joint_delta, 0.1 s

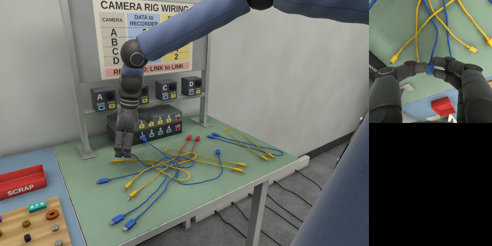R joints 102 9 -122 84 -51 16 17, 831 103 857, 1 16 -99, -88 46 7, 8, tips 0 -17 159, 15 11 160, -15 16 161. Torso joints 704. Base. Camera 63 336 1296, 78 -50 -38, -53 -85 2

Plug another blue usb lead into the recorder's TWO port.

R485554528522476465631492t500511494i500492496m500490495
